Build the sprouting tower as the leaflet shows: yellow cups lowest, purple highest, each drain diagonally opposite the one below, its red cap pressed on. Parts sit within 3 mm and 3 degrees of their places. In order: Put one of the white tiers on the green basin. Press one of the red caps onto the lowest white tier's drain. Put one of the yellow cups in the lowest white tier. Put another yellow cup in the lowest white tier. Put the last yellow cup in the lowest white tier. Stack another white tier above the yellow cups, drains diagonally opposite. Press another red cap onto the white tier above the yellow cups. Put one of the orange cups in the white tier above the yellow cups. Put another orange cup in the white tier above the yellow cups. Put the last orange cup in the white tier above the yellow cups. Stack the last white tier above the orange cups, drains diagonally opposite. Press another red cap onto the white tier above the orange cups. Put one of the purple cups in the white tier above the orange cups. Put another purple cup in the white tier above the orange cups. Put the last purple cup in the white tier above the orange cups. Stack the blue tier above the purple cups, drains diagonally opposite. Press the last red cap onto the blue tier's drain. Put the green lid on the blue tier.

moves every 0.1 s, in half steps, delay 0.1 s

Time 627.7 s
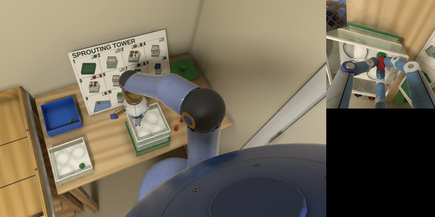C560 R495727366509600501487500599012t500486646i513508646m489506646e533617316

hold
hold
R500506500
R500512500
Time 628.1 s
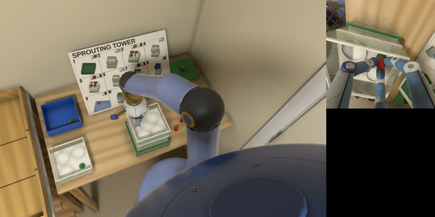C560 R495728366509600501487500599012t500486646i513508646m489506646e533617316

R500516500
R500520500
hold
hold
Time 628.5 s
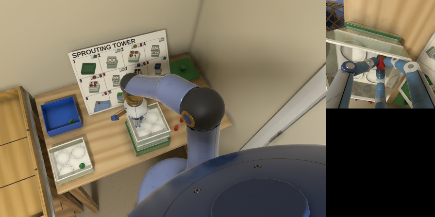C560 R495729366507600502487499599012t500486646i512508646m489506646e533617317

R498508501
R498502501
R498498501
R500494500
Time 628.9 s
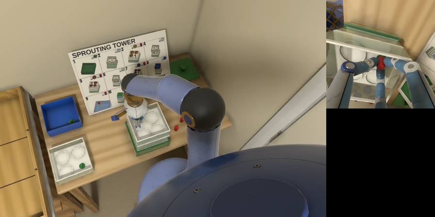C560 R495729366507600502487499599012t500486646i512508646m489506646e533618316

hold
hold
hold
hold
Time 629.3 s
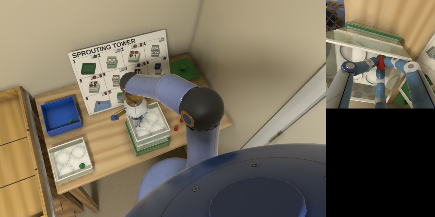C560 R495729366509600501487500599012t500486646i513508646m489506646e533618317

R502500499499502498500
R502502499
R502504499
hold
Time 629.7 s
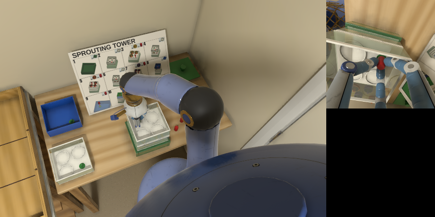C560 R495729366509600501488500599012t500486646i513508646m489507646e533618317

hold
Rt500511494i486491491m515491491
Rt500504498i495497497m505497497
Rt500499500i501500500m499500500
Rt500499500i501501500m499501500
Rt500498500i502501500m498501500
hold
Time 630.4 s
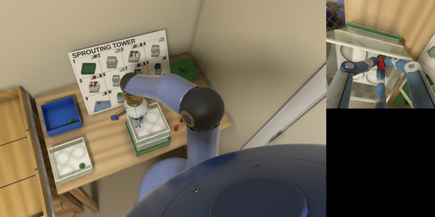C560 R495729366508600501488500599015t500485647i514509647m488508646e533618317

hold
Rt500499500i500500499
R498500501
R498490501500500500500
R501478502
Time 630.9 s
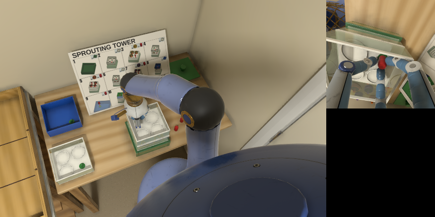C560 R495729366508600501488500599018t500483646i516510647m486508646e533617316

R507462507i500499499
R519452516499496498500
R540456535500492500500i500499500m499500500
R560468553500488503500t500499500m498501500
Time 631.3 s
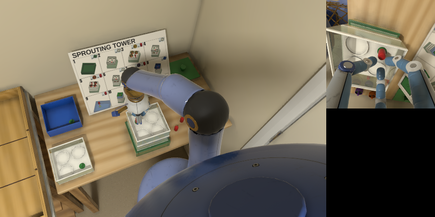C560 R498721369508600501486500599018t500483646i515509646m486508646e536616313

R574486565498486504500i500500501
R579498569498484504500
R577508570500484503500
R576518569500486503500
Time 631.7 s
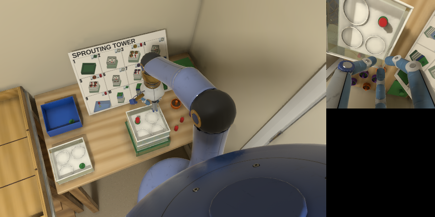C560 R513718382505600501475500597020t500482646i516509647m485509646e539617317

R574544565500486503500
R572570564501486504500
R569584562502486503500
R562584556501488502500e523538580
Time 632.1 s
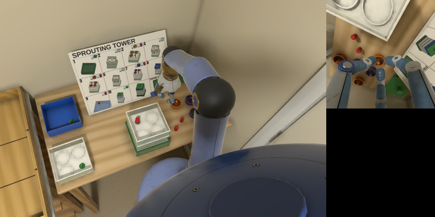C560 R529729396501600500465500594020t500482646i515509647m484509646e542622331

R546572544501490502500
R535560532501494502500
R520540518
R510524507503498500500
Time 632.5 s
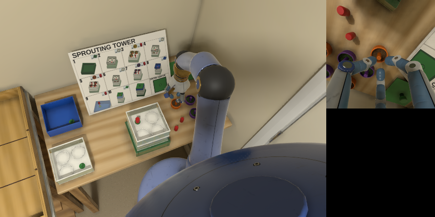C560 R538742404500600500460500592020t500482646i515509647m484509646e545628341

R502512503
R500504500500500500500
hold
hold
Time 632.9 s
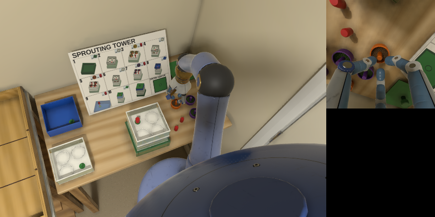C560 R539745405500600500459500591020t500482646i515509647m484509646e546629344

R500508500t500497500i502501500m498501500
R500518500
R500528500t500498500
R500528500
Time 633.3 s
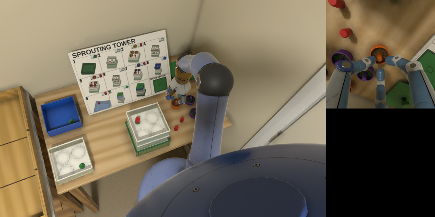C560 R539748405500600500459500591024t500480646i517510647m483510646e546631346

R500522500
R500512500
R499504498
hold
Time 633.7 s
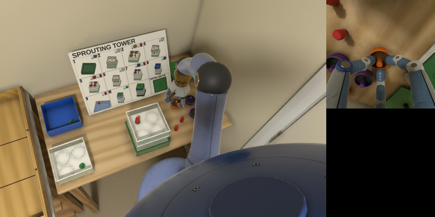C560 R539752405500600500459500591025t500480646i517510647m483510646e546632347

hold
hold
Rt500505500i496497500m504498500
hold
Rt500505500i495497500m504498500
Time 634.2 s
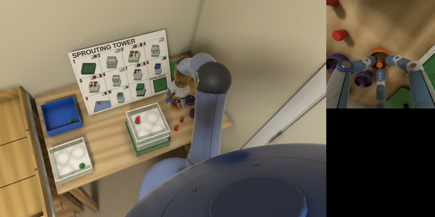C560 R539752405500600500459500591021t500482647i516509647m484509647e546632347

Rt500505500i495497500m504497500
Rt500505500i495497500m504497500
Rt500505500i495497500m504497500
Rt500499500i499499499m505497500
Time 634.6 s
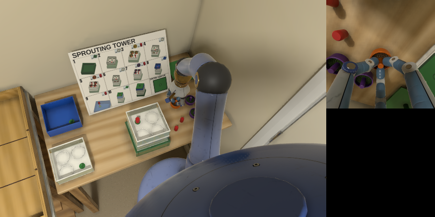C560 R539752405500600500459500591009t500488647i511506648m489506647e546632347

Rt500502499i497498498m502499499
Rt500505497i493496496m505497497
Rt500510496i488494494m508495494
Rt500508497i490494495m507496496
Rt500507497
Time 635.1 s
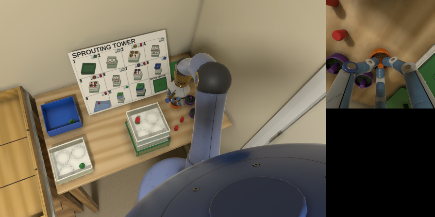C560 R539752405500600500459500591008t500488647i510506647m490505646e546632347

R500490500i492494495
R498474497500498500500
R488446487500496500500
R475416471500494500500
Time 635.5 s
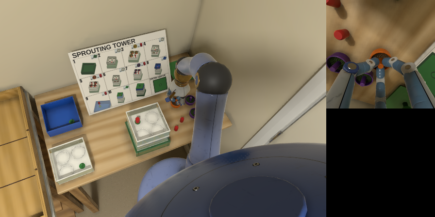C560 R539750405500600500459500591007t500488647i510506647m490506646e546631346

R463394458500492500500i492493495m508496495
R454386446500488500500t500508496i490493494m509495495
R450386440497486500500i489492493m510495494
R447392437497486500500t500509495
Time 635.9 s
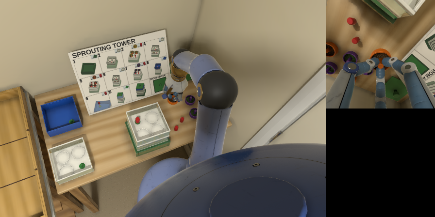C560 R531729397500600502453499588007t500488647i510506647m490505646e544621330

R440408430497486500500
R430436420497482500500
R431472424497482500500
R444508439498486501500
